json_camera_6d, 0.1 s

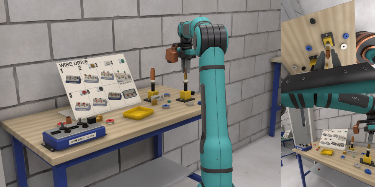R 252 -128 1804, 2 97 25, 64 18 -75, 21. Camera 517, -3 -97 -26
{"arm": {"position": [0.252, -0.128, 1.804], "rotation": [0.771, -0.179, 0.611, 0.637, 0.181, -0.750], "gripper": 0.021}}

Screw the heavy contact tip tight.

{"arm": {"position": [0.252, -0.128, 1.804], "rotation": [0.723, -0.191, 0.664, 0.690, 0.166, -0.704], "gripper": 0.021}}
